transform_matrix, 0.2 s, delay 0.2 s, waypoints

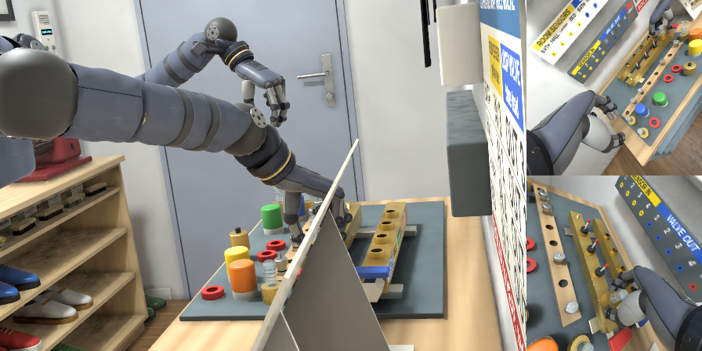R 614 -41 81, 0 0 -100, 85 53 0, 26, tips 15 27 124, 23 68 125, 6 68 124, -10 40 63, -21 40 57. L 502 402 213, 0 0 -100, -86 51 0, 31, tips 15 -23 124, 24 -70 125, 7 -70 125, -10 -40 66, -21 -39 60. Base. Camera 688 -990 399, -15 97 -21, 98 12 -14
right matrix: -0.532 0.847 0.000 0.614 0.847 0.532 0.002 -0.041 0.001 0.001 -1.000 0.081; gripper: 0.026; thumb: 0.015 0.027 0.124; index: 0.023 0.068 0.125; middle: 0.006 0.068 0.124; ring: -0.010 0.040 0.063; little: -0.021 0.040 0.057
left matrix: -0.506 -0.862 0.001 0.502 -0.862 0.506 0.000 0.402 -0.001 -0.001 -1.000 0.213; gripper: 0.031; thumb: 0.015 -0.023 0.124; index: 0.024 -0.070 0.125; middle: 0.007 -0.070 0.125; ring: -0.010 -0.040 0.066; little: -0.021 -0.039 0.060
base: 0.000 0.000 0.000

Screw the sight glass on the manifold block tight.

right matrix: 0.087 0.996 -0.001 0.615 0.996 -0.087 0.002 -0.041 0.002 -0.001 -1.000 0.081; gripper: 0.011; thumb: 0.016 0.038 0.121; index: 0.023 0.063 0.124; middle: 0.006 0.061 0.123; ring: -0.010 0.040 0.059; little: -0.021 0.040 0.053
left matrix: -0.512 -0.859 0.000 0.503 -0.859 0.512 0.001 0.401 -0.001 0.001 -1.000 0.214
base: 0.000 0.000 -0.001
